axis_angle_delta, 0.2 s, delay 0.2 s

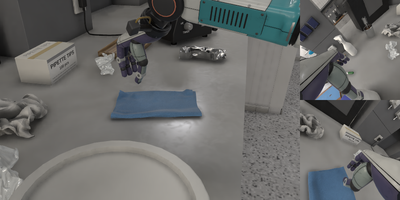R 553 -644 69, 4 -3 -100, 87 -50 5, 30, tips 15 25 122, 21 70 123, 4 70 123, -13 71 120, -28 72 108. L 566 -94 227, 0 0 -100, -100 0 0, 93, tips 15 10 122, 21 -103 119, 4 -105 123, -13 -106 119, -28 -102 98. Camera 320 -94 326, 28 -83 -48, -95 -31 -2

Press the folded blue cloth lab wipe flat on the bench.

right position: 1.4 1.0 -0.3; rotation: 0.00 0.01 1.00 3.5; gripper: 3.0; thumb: 0.0 0.0 0.0; ring: 0.0 0.1 -0.1; little: 0.0 0.0 0.0
left position: 0.0 0.0 0.0
